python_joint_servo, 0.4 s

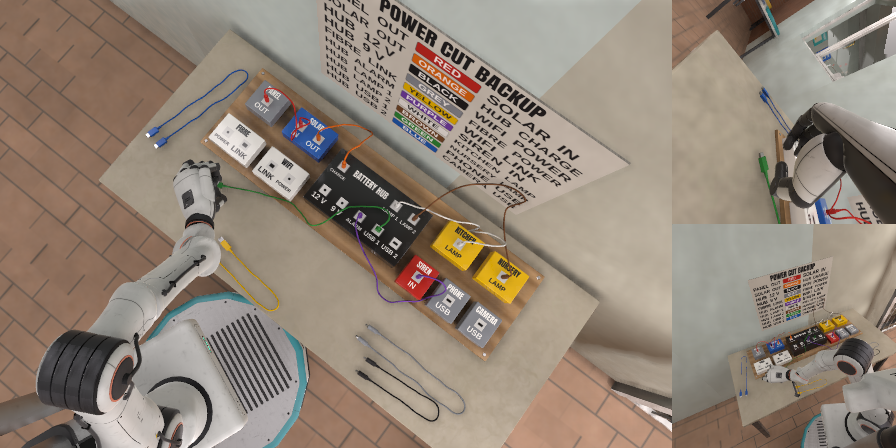R joints -49 23 134 -14 -44 -9, 397 477 49, 45 26 -85, -4 96 28, 12, tips 24 43 155, 25 91 157, 9 62 105, -14 57 94, -30 55 84. Torso joints 487. Base. Camera 529 49 1277, 7 13 -99, 86 -51 0
arm.servo_j([-0.850, 0.409, 2.336, -0.248, -0.768, -0.151])
arm.gripper.move(0.012)
arm.move_thumb(0.024, 0.043, 0.155)
arm.move_index(0.025, 0.091, 0.157)
arm.move_middle(0.009, 0.062, 0.105)
arm.move_ring(-0.014, 0.057, 0.094)
arm.move_little(-0.030, 0.055, 0.084)
torso.move(0.487)
base.move(0.000, 0.000, 0.000)

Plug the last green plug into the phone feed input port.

arm.servo_j([-0.833, 0.367, 2.341, -0.300, -0.693, 0.142])
arm.move_thumb(0.024, 0.042, 0.155)
arm.move_index(0.024, 0.090, 0.157)
arm.move_middle(0.009, 0.062, 0.106)
